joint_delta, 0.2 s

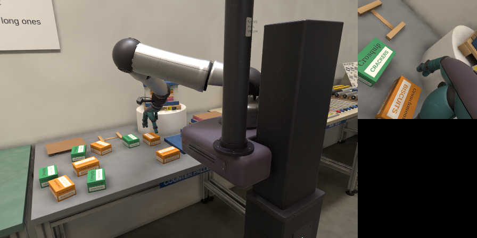R joints -49 74 -65 99 -63 -44 108, 619 63 900, -1 0 -100, 100 7 -1, 96, tips 15 -13 123, 24 106 124, 7 106 125, -10 40 66, -21 39 60. Torso joints 756. Base. Camera -392 490 1275, 82 -49 -29, -52 -86 -3

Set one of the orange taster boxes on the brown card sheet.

R501501501499502500499500t500500500i500500500m500500500r500500499l500500500 B500500500
